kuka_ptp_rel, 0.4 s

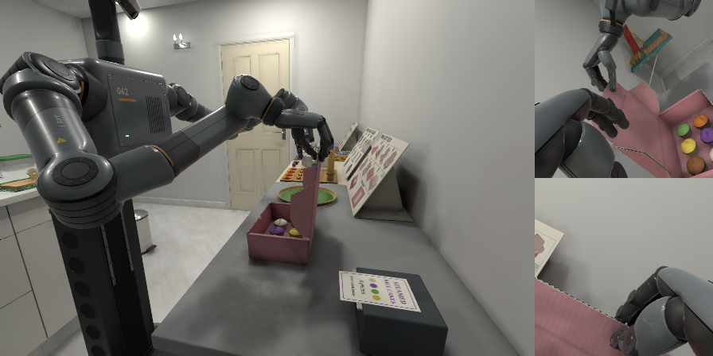R joints 41 34 -44 115 11 -75 71, 622 -17 269, 34 25 -91, 94 -3 34, 0, tips 17 38 124, 24 55 125, 6 53 124, -13 52 122. L joints 24 60 -10 107 109 -67 -51, 562 198 239, 18 -34 -92, -19 91 -37, 68, tips 16 -4 124, 27 -89 125, 6 -89 125, -13 -40 67. Torso joints 739. Base. Camera 638 -622 362, -23 94 -25, 97 23 -2

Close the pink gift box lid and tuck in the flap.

R: PTP_REL {A1 -5.40, A2 2.08, A3 -4.21, A4 3.25, A5 -15.50, A6 6.14, A7 5.25}
R: SET_thumb({thumb_x 0.7, thumb_y 8.1, thumb_z -3.8})
R: SET_index({index_x -0.5, index_y -5.7, index_z -2.7})
R: SET_middle({middle_x 0.0, middle_y -2.9, middle_z -1.3})
R: SET_ring({ring_x 0.1, ring_y -2.6, ring_z -1.4})
L: PTP_REL {A1 0.16, A2 -0.05, A3 -0.05, A4 -0.19, A5 0.03, A6 -0.09, A7 -0.02}
L: GRIP(67.6)
